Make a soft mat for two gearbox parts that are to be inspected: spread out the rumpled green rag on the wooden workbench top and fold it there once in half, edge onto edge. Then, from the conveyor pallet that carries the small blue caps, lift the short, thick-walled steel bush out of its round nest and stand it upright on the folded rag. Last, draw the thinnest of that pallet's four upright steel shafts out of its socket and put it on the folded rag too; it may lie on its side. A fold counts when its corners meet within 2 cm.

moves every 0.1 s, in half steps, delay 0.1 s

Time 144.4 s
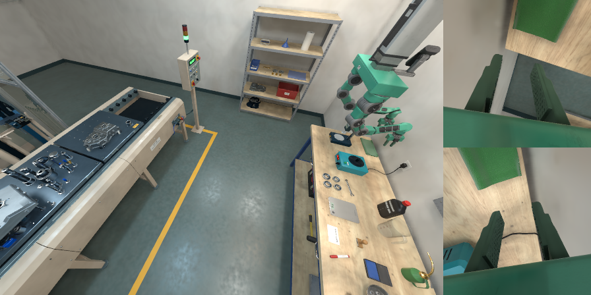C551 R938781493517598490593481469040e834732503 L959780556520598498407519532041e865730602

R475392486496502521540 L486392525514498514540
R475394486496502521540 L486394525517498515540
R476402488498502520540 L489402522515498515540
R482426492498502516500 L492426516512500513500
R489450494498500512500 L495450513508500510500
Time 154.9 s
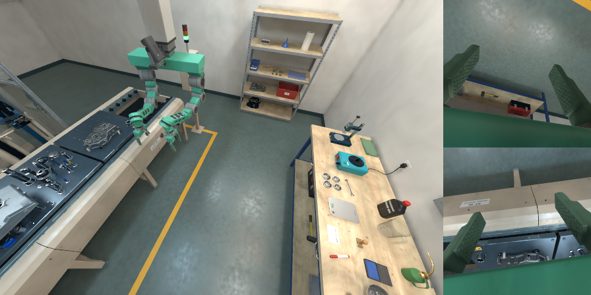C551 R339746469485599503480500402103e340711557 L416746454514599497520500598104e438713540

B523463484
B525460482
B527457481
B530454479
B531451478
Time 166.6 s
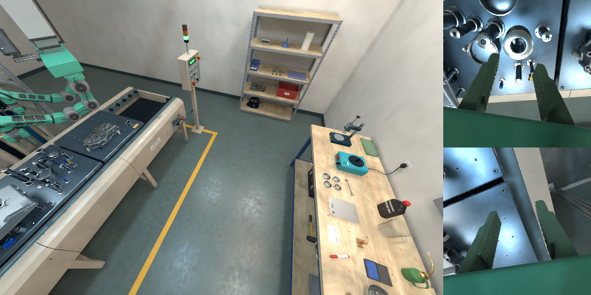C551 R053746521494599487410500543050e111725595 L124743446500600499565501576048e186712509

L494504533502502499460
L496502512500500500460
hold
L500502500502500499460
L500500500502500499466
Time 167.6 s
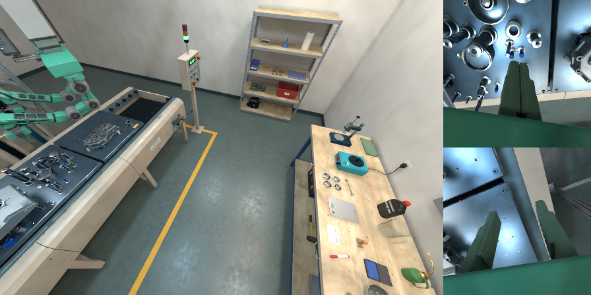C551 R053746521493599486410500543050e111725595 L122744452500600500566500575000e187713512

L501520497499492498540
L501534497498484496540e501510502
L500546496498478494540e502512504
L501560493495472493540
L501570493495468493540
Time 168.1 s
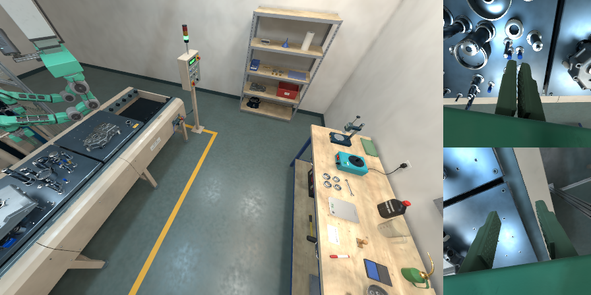C551 R053746521493599486410500543050e111725595 L123752451503600499556499583009e187715513

L501572493495466493540
L503572492495466493540
L502564495496470495540
L502552495496474495532
L500538496498480496500
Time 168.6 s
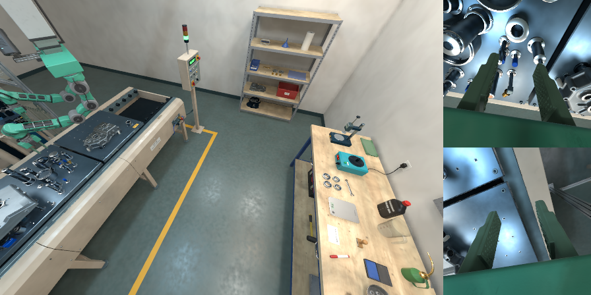C551 R053746521493599486410500543050e111726595 L123768449509600497532500595049e186722513

L501524497499488498500
L501512497
L500504500
hold
hold
L500510500
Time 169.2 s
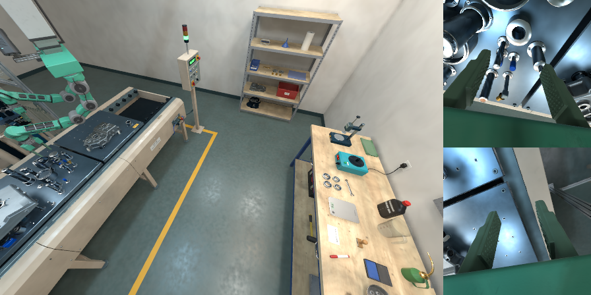C551 R053746521493599486410500543050e111726595 L123774449511599498522500598072e186723513

L500522500
L501542502
L501556502
L501566502
L500568500
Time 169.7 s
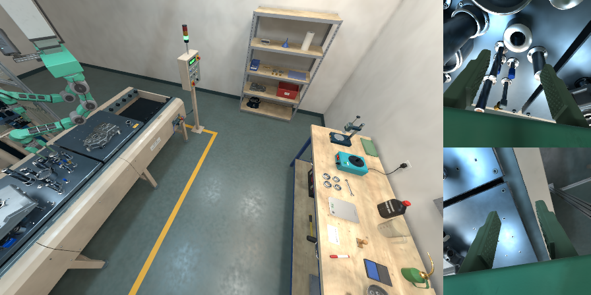C551 R053746521493599486410500543050e111726595 L123782449512599498522500598072e186725513

L500566500
L501564502
L501556502
L500548500
L499540498
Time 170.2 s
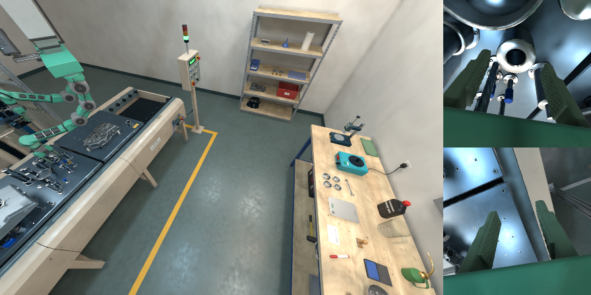C551 R053746521493599486410500543050e111726595 L123800449512599498522500598072e186728513

L500532496
L498522496
L499514498
L500506500
hold
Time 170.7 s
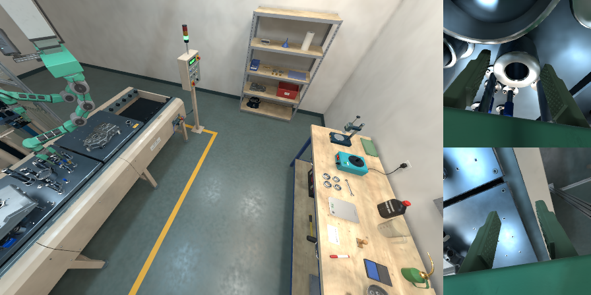C551 R053746521493599486410500543050e111726595 L123807449512599498522500598072e186729512

hold
L500500500500500500460
L500500500500500500460
L500500500500500500460
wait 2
L500498500500500500460
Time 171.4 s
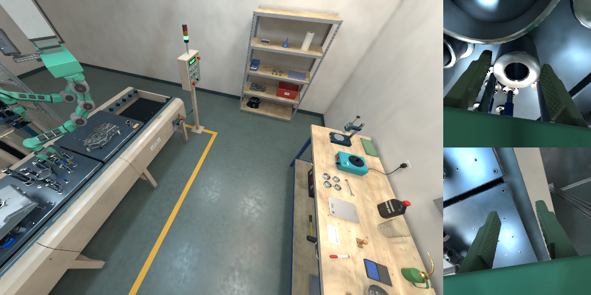C551 R053746521493599486410500543050e111726595 L124807449511599498522500598065e186729512

L500500500500500500460
L500500500500498500490
L500500500500498500490
L500500500500500500490
hold
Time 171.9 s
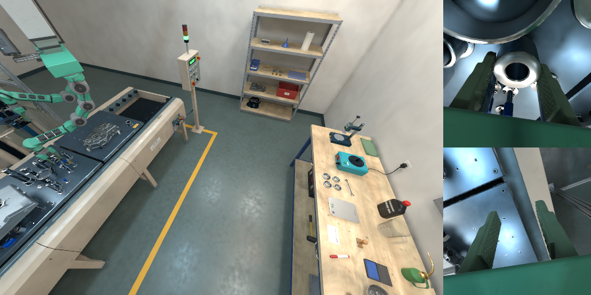C551 R053746521493599486410500543050e111726595 L124807449511599498521500598057e186729512

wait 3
L500492500
L500482500
L498464501
L497446497
L498430501
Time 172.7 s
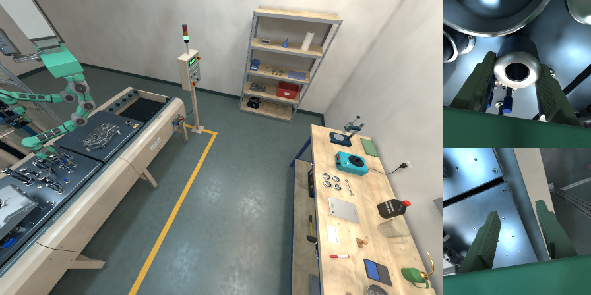C551 R053746521493599486410500543050e111726595 L124803449511599498522500598057e186729513

L499410503
L499396503
L498392501
L499392503500502500500
L499392503500506500500
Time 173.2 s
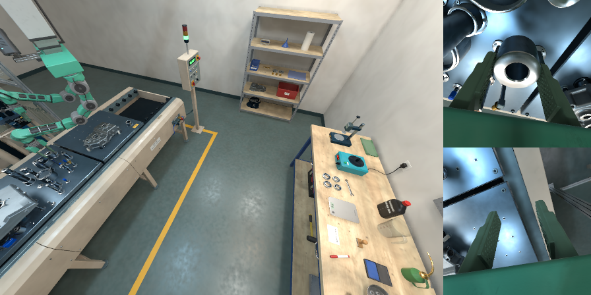C551 R053746521494599487410500543050e111725595 L124780450511599498522500598057e187726514

L498400501500512500500
L496412502499518498500
Re500502500 L496424502499528498500e496464500
Re500504500 L497432503500534500500e499464503
L499438503500536500500
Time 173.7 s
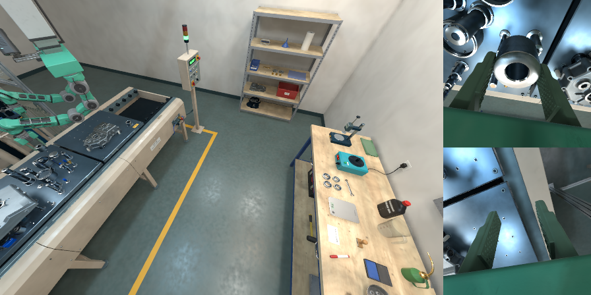C551 R053746521493599486410500543050e111726595 L124758451511599495538500592057e186719514

L497442503500536500500
L496448502500532500500
L496456502500528500500
L498466501500520500500
L498476501500514500500
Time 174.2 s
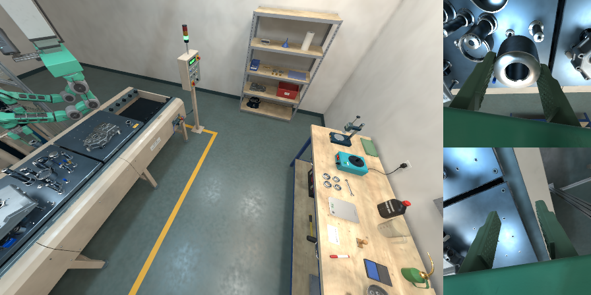C551 R053746521494599486410500543050e111726595 L123745452509599493563500578057e186712514

hold
L499492498
hold
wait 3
B499501505
B499502513
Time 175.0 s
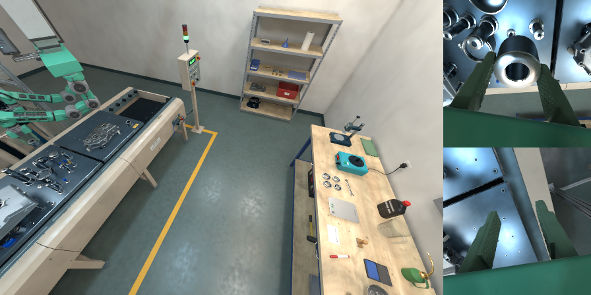C551 R054746521493599487410500543050e111726595 L124744452509599492566500575057e186711514

B498504523
B497507533
B496509542
B495510551
B495512558
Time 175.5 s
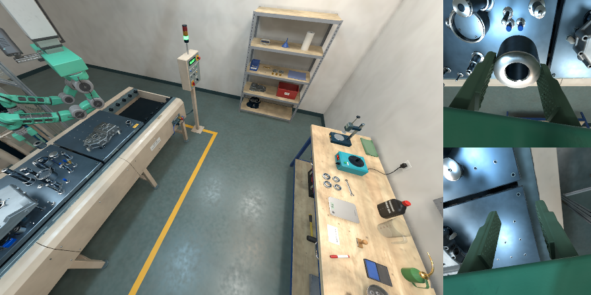C551 R065746506495599486405500532050e112726588 L142744446510599493557500582057e195711515

B495514565
B496516569
B496517575
B497518579
B497519582
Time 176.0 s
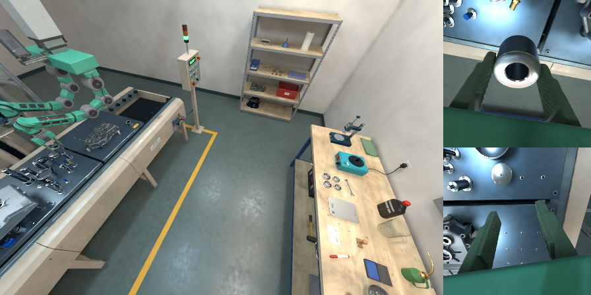C551 R095746477499599485400500507050e120726569 L185744438511599496534500594057e219711519

B499520583
B499520583
B500520580
B500519579
B500518576
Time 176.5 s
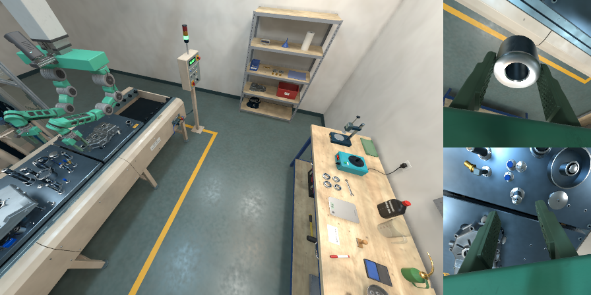C551 R140746452503599486403500477050e136726547 L237744442512599500505500600057e245711528

B499517571
B500516565
B500514557
B500512551
B500511544
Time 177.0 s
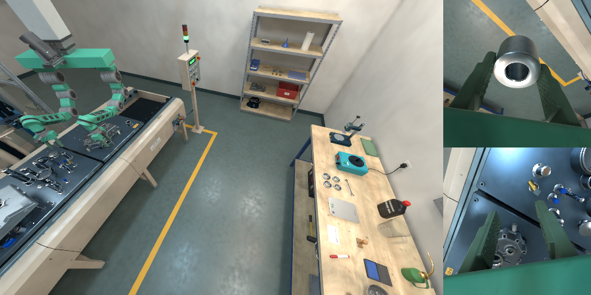C551 R180746441507599487411500454050e154726532 L277744455511599502480500598057e264711542

B500508534
B500506524
B500503515
hold
hold
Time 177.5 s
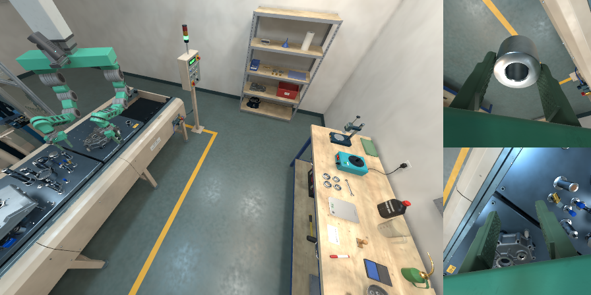C551 R197746440508599487416500445050e163726527 L292744464511599504470500596057e271711549

R497500499 B500500500
R490500496500504500500
R475502493500510500500
R454504488500518500500
R437506483500524500500
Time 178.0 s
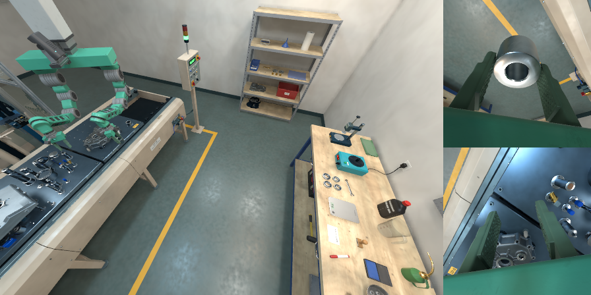C551 R193746439507599487414500449050e162726527 L292744463511599504470500596057e272711550

R417508478500530500500
R406508476500534500500
R399510474500538500500
R396510473500538500500
R396510473500538500500
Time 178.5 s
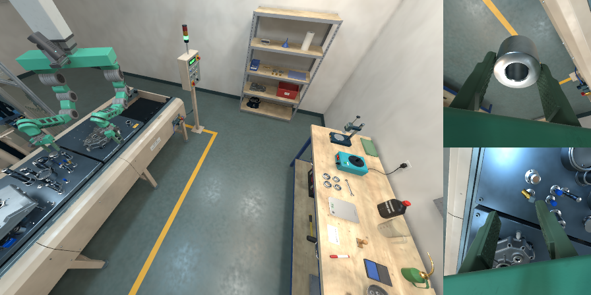C551 R170749433504599486403500477050e156727527 L292744464511599504470500596057e272711550

R399508474501538502500
R399508474501538502500
R396508473498538501500
R399510474498538501500
R397510475498538501500
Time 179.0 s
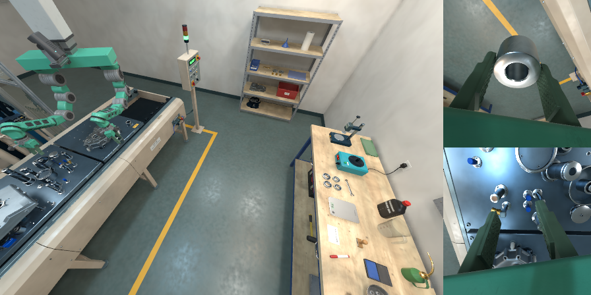C551 R146751427499599485400500508050e149727523 L292744463511599504470500596057e272711550

R399508474500536500500
R403512475500534500500
R414520470499530503500
R426530468499524503500
R442540463500516500500
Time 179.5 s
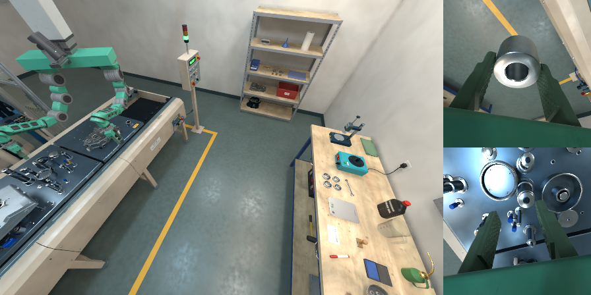C551 R118755420494599487409500541050e141724516 L292744464511599504470500596057e272711550

R454546461500508500500
R467548462498504501500
R477544466
R486534476
R491522484
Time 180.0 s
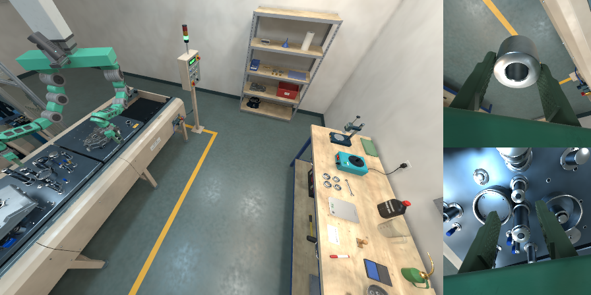C551 R107767411493599488412500547050e137720509 L292744464511599504470500596057e272711550

R499510492
R500504496
hold
hold
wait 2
R502498499
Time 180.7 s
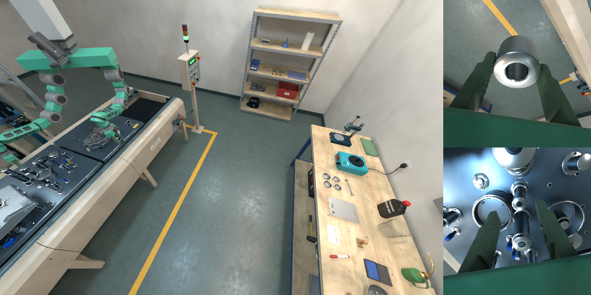C551 R107769409493599487411500546050e136719508 L292744464511599504470500596057e272711550

R504498498
hold
R502500499
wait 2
R500508500
R497520499
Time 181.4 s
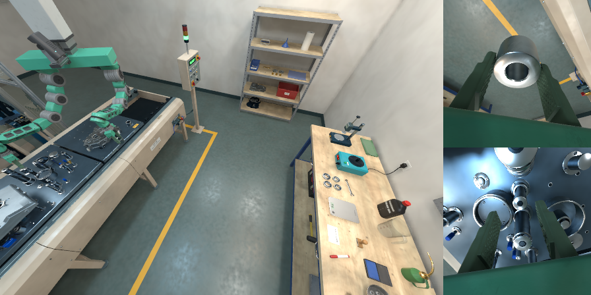C551 R107768409493599487411500546050e136719508 L292744464511599504470500596057e272711550

R497536499
R497546497
R497552499
R497550499
R499540498
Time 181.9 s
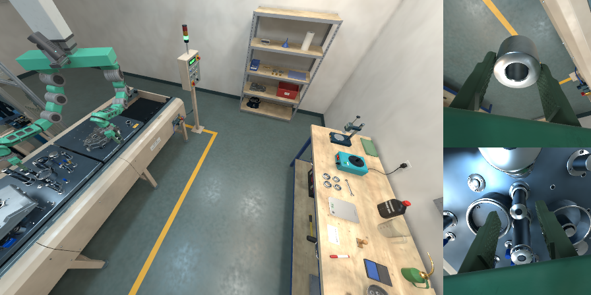C551 R106778409493599487411500546050e136720508 L292744464511599504470500596057e272711550

R499532498
R499522498
R500516500
hold
hold
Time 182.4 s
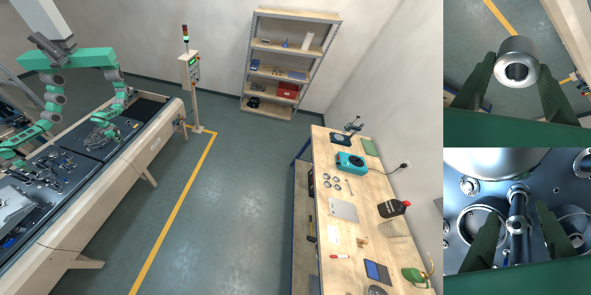C551 R106786409493599487411500546050e136720508 L292744464511599504470500596057e272711550

R501500497500500500460
R501500497500500500460
R502498499500500500460
hold
R500500500
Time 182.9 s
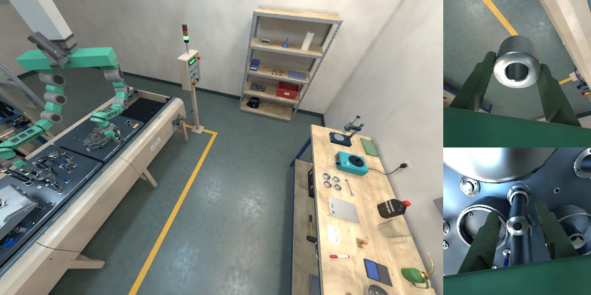C551 R106786409493599487411500546050e136720508 L292744463511599504470500596057e272711550

hold
hold
R502500499500500500460
R502500499500500500460
hold
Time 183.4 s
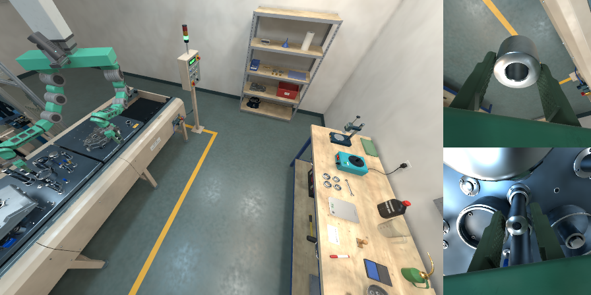C551 R106786409493599487411500546031e136720508 L292744464511599504470500596057e272711550

hold
hold
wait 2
R499492498
R499484498
R499468498
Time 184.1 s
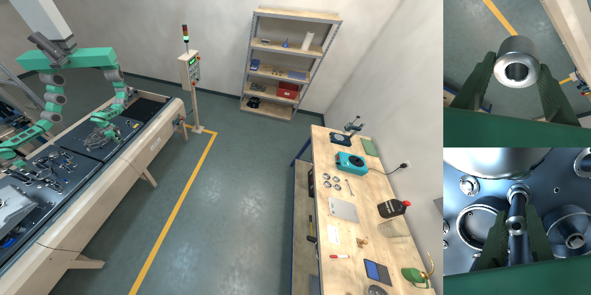C551 R106786409493599487411500546024e136721508 L292744464511599504470500596057e272711550

R500454496
R500438496
R500428496
R498416496
R499410498
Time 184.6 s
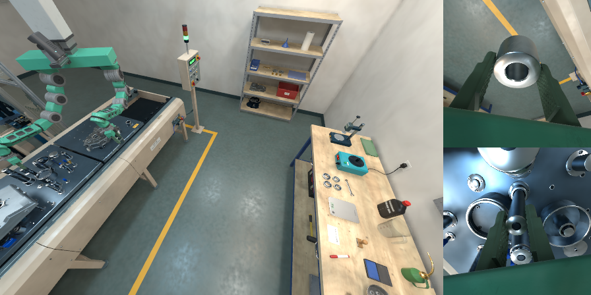C551 R106774409493599487411500546024e136720508 L292744464511599504470500596057e272711550

R499400498
R501392497
R508394499498496501500
R520406502500492500500
R541426511500488500500
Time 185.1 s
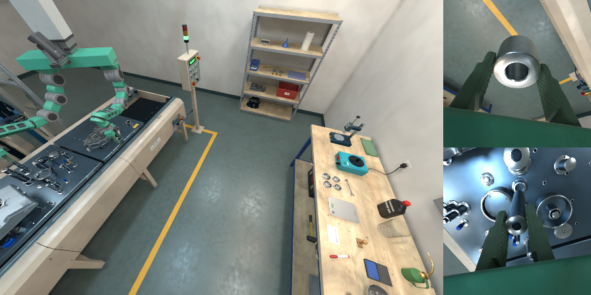C551 R107750410493599487411500545024e135714505 L292744464511599504470500596057e272711550

R561446516500482500500
R582468525500476500500
R596482530500472500500
R605488530500468500500
R608492531500468500500
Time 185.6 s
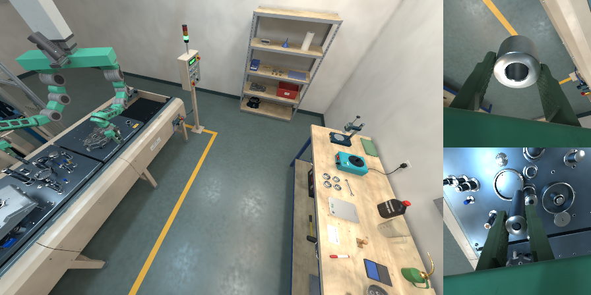C551 R123738415495599486404500529024e141716508 L292744464511599504470500596057e272711550

R608492531499468498500
R609494533501466497500
R606492532502466499500
R608490531500468500500
R609492533500468500500
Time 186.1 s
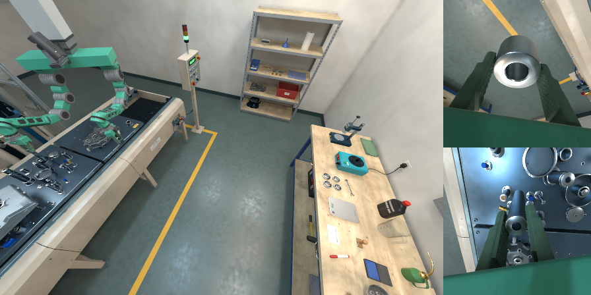C551 R151736423500599485400500500024e151719515 L292744464511599504470500596057e272711550

R607494534500468500500
R607492534500466500500
R604492533500468500500
R594492529499472498500
R576494523499478498500
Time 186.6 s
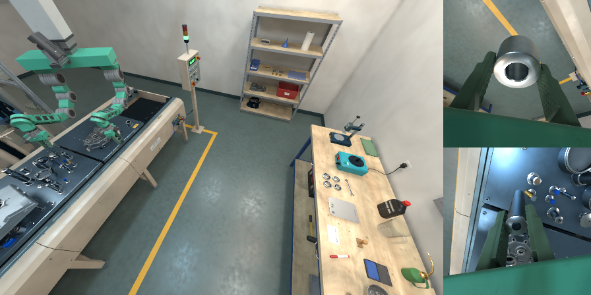C551 R179735432504599486404499472024e160720521 L292744464511599504470500596057e272711550

R556494516500482500500
R537494511502488499500
R519494505
Re497470519
hold
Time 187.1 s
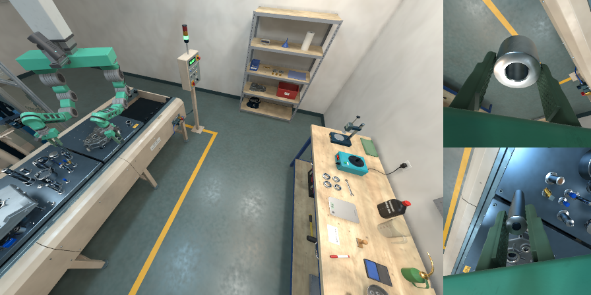C551 R192734437506599487409500459024e163720522 L292744464511599504470500596057e272711550

hold
B500501500
B502504501
B504508503
B506513505
B508518507
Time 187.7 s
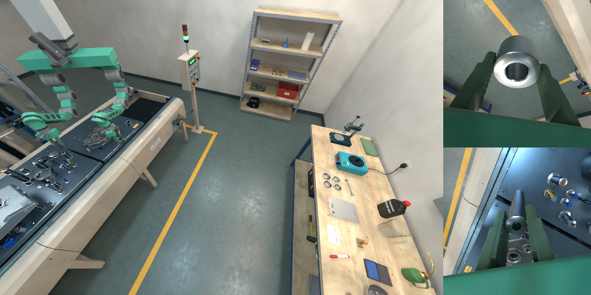C551 R195734436506599487409500458024e165720522 L295744464511599504470500595057e273711549

B511522509
B513526510
B514531512
B516535513
R502498499 B518538514
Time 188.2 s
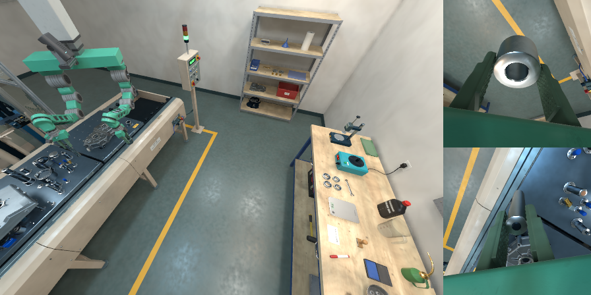C551 R215734433507599487411500455024e181720518 L314744464511599504466500594057e288711549

B519542516
B521545517
B522549519
B524552520
B525555521
